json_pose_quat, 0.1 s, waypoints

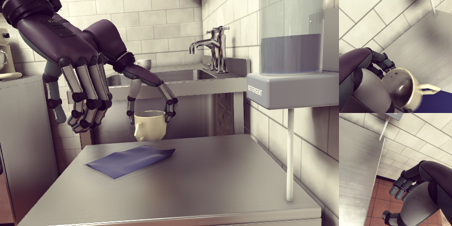R 601 -244 192, -15 13 -98, 93 -31 -18, 32, tips 15 18 140, 21 66 141, 4 65 141, -13 66 136, -27 69 121. L 691 72 110, 0 -2 -100, -100 6 0, 75, tips 15 0 140, 21 -89 140, 4 -90 140, -13 -84 136, -28 -87 121. Camera 751 -675 281, -1 98 -21, 100 -1 -7
{"right": {"position": [0.601, -0.244, 0.192], "rotation": [0.096, -0.809, -0.580, 0.024], "gripper": 0.032, "thumb": [0.015, 0.018, 0.140], "index": [0.021, 0.066, 0.141], "middle": [0.004, 0.065, 0.141], "ring": [-0.013, 0.066, 0.136], "little": [-0.027, 0.069, 0.121]}, "left": {"position": [0.691, 0.072, 0.110], "rotation": [0.008, 0.684, -0.729, 0.009], "gripper": 0.075, "thumb": [0.015, 0.000, 0.140], "index": [0.021, -0.089, 0.140], "middle": [0.004, -0.090, 0.140], "ring": [-0.013, -0.084, 0.136], "little": [-0.028, -0.087, 0.121]}}

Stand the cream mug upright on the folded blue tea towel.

{"right": {"position": [0.601, -0.244, 0.193], "rotation": [0.095, -0.809, -0.580, 0.023], "middle": [0.004, 0.066, 0.141], "little": [-0.028, 0.069, 0.121]}, "left": {"position": [0.632, 0.058, 0.094], "rotation": [-0.001, 0.683, -0.730, 0.018], "gripper": 0.061, "thumb": [0.015, -0.016, 0.140], "index": [0.021, -0.078, 0.139], "middle": [0.004, -0.085, 0.140], "ring": [-0.013, -0.083, 0.136], "little": [-0.028, -0.086, 0.121]}}
